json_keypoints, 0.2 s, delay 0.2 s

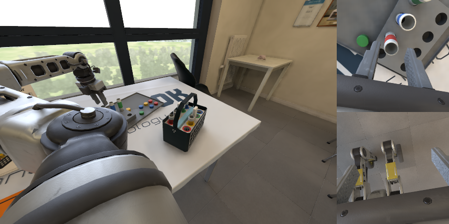R 351 -198 1047, 0 0 -100, 0 -100 0, 110. L 58 680 891, 13 11 -99, 66 -75 0, 38. Base. Head 58 36. Camera 86 74 1190, 43 69 -59, 85 -53 0
{"right": {"points": [351.0, -198.2, 1167.0, 351.0, -133.2, 1047.0, 350.9, -263.2, 1047.0]}, "left": {"points": [42.9, 667.0, 1009.7, 77.3, 658.6, 891.4, 39.2, 702.0, 891.4]}, "base": [0.0, 0.0, 0.000], "head": [1.012, 0.627]}

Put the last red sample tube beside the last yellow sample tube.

{"left": {"points": [41.9, 666.9, 1004.0, 76.2, 658.7, 885.7, 38.1, 702.0, 885.7]}, "head": [1.010, 0.627]}
